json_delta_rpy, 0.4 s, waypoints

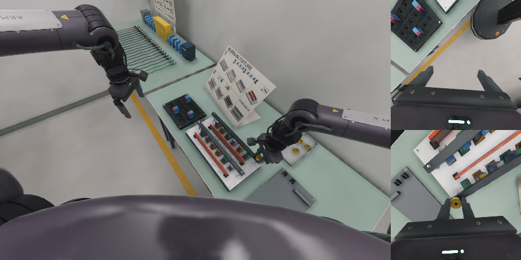R 373 -260 122, 0 0 -100, 99 14 0, 27. L 508 283 273, 0 -1 -100, -99 16 0, 110. Base. Camera 126 4 698, 54 4 -84, 7 -100 0

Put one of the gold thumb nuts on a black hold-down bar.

{"right": {"position": {"x": 0.3, "y": 0.7, "z": -2.5}, "rotation": {"roll": 0.1, "pitch": 0.0, "yaw": 0.0}, "grip": 0.00}, "left": {"position": {"x": 0.0, "y": 0.2, "z": 0.0}}, "base": {"forward": -0.1, "left": -0.1, "turn_left": 0.0}}
